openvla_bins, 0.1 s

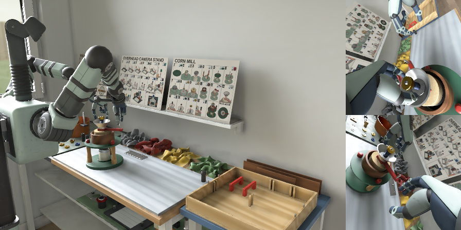R -256 27 1401, 1 97 25, 2 -25 97, 39, tips 13 13 105, 20 65 106, 5 65 105, -8 34 55. L -374 10 1534, 1 97 25, -100 1 1, 29, tips 13 -10 104, 12 -68 106, 5 -36 62, -8 -34 55. Base. Camera 657, -1 -97 -25

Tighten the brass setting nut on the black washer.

128 128 128 128 128 128 124 128 128 128 128 128 128 128 128 128 128 128 128 128 128 128 128 125 127 93 128 128 128 128 128 128 128 128 128 128 128 128 128 128 128
